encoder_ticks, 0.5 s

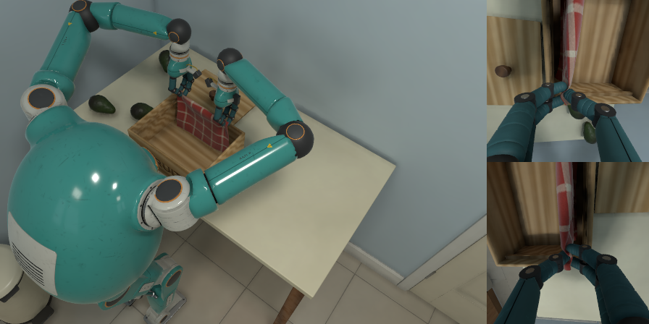R joints 114 56 -72 105 108 -94 76, 441 -89 187, -9 0 -100, 100 -1 -9, 0, tips 0 -5 146, 12 6 147, -12 7 147. L joints 114 58 -73 105 -72 94 -107, 446 103 187, -9 0 -100, -100 1 9, 0, tips 0 2 144, 12 -10 146, -12 -11 145. Torso joints 423. Base. Camera -207 -582 1135, 48 30 -82, 60 -80 6
3346,2681,1227,3245,3271,978,2916,0,0,-5,146,12,6,147,-12,7,147,3350,2703,1212,3243,1228,3116,828,0,0,2,144,12,-10,146,-12,-11,145,423,0,0,2048

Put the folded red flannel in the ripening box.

3304,2685,1217,3314,3268,1011,2968,0,0,18,133,12,-12,138,-12,-10,138,3308,2711,1203,3317,1220,3082,877,0,0,-16,133,12,7,139,-12,0,140,423,0,0,2048
